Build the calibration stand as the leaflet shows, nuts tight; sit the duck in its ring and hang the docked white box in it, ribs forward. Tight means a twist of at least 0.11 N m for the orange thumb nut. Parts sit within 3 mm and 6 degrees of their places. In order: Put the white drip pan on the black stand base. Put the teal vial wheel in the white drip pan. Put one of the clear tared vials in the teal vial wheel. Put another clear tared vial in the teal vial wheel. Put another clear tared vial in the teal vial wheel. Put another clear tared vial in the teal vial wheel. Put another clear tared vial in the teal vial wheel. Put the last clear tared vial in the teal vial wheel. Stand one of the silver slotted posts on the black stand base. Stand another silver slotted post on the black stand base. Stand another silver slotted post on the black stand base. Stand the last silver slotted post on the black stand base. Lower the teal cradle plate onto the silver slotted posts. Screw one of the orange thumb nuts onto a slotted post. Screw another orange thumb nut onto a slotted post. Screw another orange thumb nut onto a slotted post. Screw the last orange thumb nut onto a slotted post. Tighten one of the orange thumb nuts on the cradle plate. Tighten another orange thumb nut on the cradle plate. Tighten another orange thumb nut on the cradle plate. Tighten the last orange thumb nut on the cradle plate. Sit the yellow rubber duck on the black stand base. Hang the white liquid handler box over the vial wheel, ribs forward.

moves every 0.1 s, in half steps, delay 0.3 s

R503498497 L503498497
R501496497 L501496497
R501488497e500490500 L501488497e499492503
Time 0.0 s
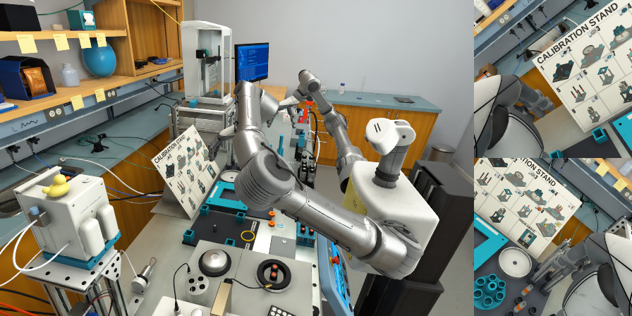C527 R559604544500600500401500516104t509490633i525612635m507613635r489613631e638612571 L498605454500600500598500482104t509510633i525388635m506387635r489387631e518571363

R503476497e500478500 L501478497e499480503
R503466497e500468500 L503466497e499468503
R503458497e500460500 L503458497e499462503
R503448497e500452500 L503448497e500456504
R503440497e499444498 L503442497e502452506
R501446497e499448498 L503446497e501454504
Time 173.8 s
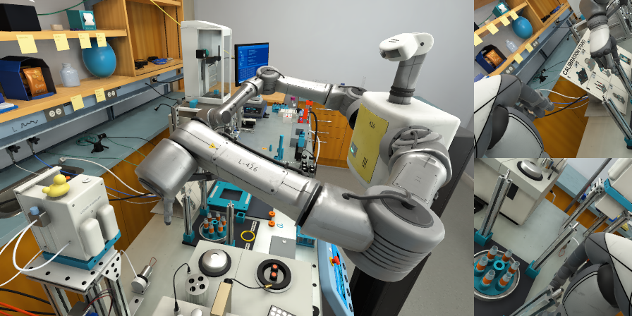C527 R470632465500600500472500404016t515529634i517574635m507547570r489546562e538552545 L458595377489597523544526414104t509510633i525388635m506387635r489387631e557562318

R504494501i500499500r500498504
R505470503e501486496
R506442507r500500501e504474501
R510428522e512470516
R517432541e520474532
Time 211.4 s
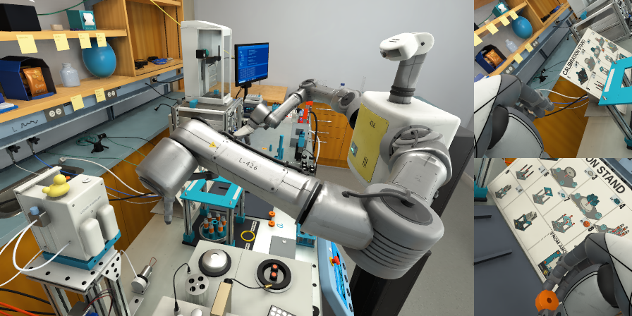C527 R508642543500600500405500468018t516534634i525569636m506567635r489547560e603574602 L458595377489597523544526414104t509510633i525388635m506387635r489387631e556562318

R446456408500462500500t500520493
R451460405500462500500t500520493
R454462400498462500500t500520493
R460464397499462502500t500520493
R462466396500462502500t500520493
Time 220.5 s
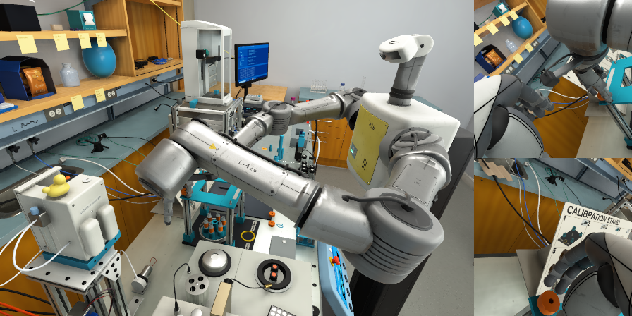C527 R461620427500600502447498585040t514522634i526578635m507579635r489544571e539570467 L458595377489597523544526414104t509510633i525388635m506387635r489387631e557562318

R582452492500460498500e485434578
R600482481499460496500e493446564
R608504477499460496500
R608518477499460496500
R606524480499460496500
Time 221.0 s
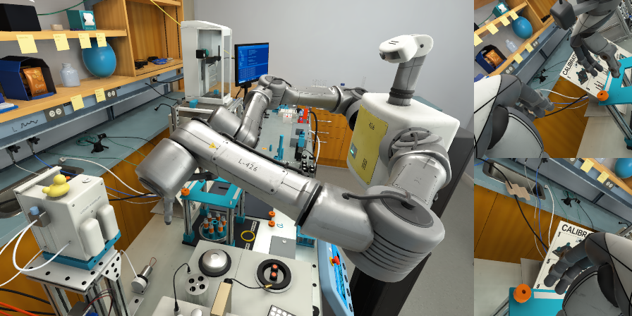C527 R472605426498600503427497569040t514522634i526578635m507579635r489544571e534551484 L458595377489597523544526414104t509510633i525388635m506387635r489387631e557562318

R605532484499460496500e495506528
R605538490499460496500
R601544499499458496500
R597552507499458496500
R589560517500460498500
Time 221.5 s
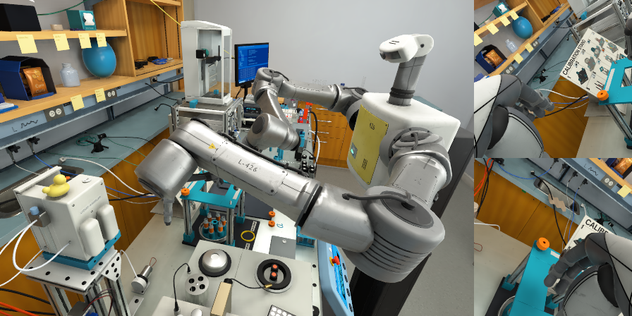C527 R499611420498600502408497539040t514522634i526578635m507579635r489544571e533547496 L458595377489597524544526414104t509510633i525388635m506387635r489387631e557562318

R582564529500460498500e494534541
R572570540500458498500
R560572551499458496500e497564569
R553574557499460496500e499572579
R548576560500460498500e503562580
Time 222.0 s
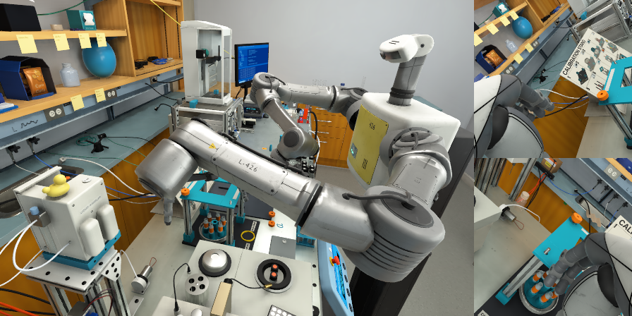C527 R521626424498600501400498504040t514522634i526578635m507579635r489544571e531553505 L458595377489597524544526414104t509510633i525388635m506387635r489387631e557562318

R547578563500460498500e510554580
R545580565500460498500e516554587 Le493504506
R545578563500460498500e521554585
R542578562498460499500e527554584 Le491508504
R536574555498464499500e529546575
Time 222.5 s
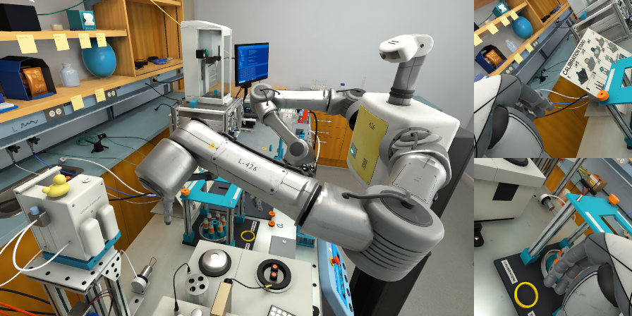C527 R533645438499600501405499468040t514522634i526578635m507578635r489544571e531567524 L458595377489597523544526414104t509510633i525388635m506387635r489387631e557562318

R527570541500472498500
R517552525500482498500
R507526511
hold
R500498500500500500500
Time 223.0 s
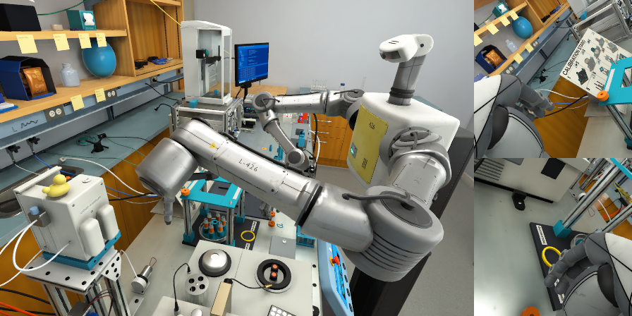C527 R542664451499600500419500441040t514522634i526578635m507578635r489544571e537580543 L459595377489597523544526414104t509510633i525388635m506387635r489387631e557562318

hold
R500506502i500499500
R501524504t500505500i500497500m500498500r500500499
R499540502t500499500i500499500m501500500r500500501e504528499
R500546500t500500501i500501500r500500501e505534495
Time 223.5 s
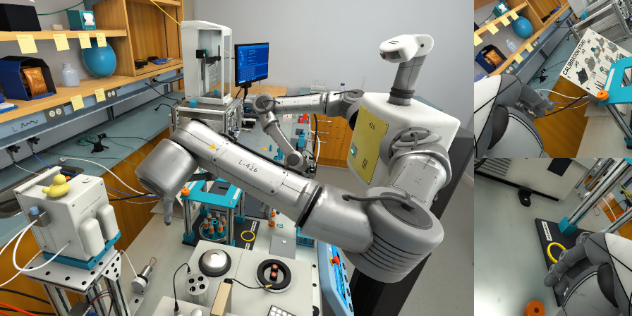C527 R542666451500600500420500440040t514522634i526578635m507578635r489544571e538583545 L458595377489597523544526414104t509510633i525388635m506387635r489387631e557562318

R502538500t500499500m500501500e503526497
R502522501
hold
hold
hold
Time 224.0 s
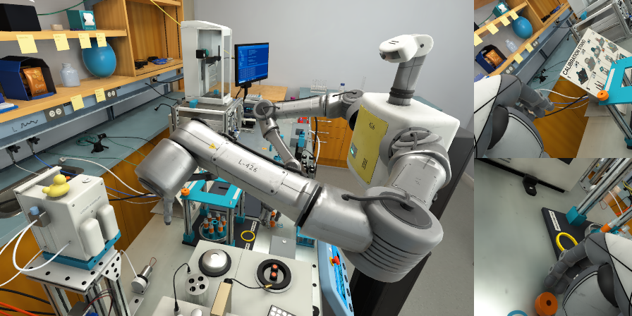C527 R542676451500600500420500440038t514524634i526578636m507578635r489544572e539589544 L458595377489597523544526414104t509510633i525388635m506387635r489387631e556562318

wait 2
R500498502
R500498500
hold
R502500501
hold
Ri500499500m500499500
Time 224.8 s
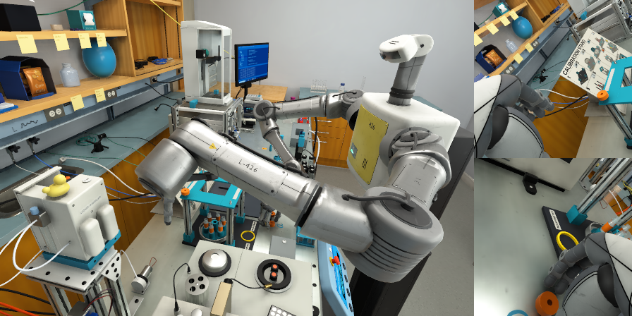C527 R541676451500600500420500440038t514524634i526578636m507578635r489544572e540590544 L458595377489597523544526414104t509510633i525388635m506387635r489387631e557562318

Rt501504500i500495500m500496500
Rt501507500i500492500m500492500
Rt501509501i500490500m500490500
Rt501509501i500494500m500495500
Rt500503500i500495500m500495500
Rt500503498i499496499m500498499r500500499
Rt501512496i499492498m500494498r500500497
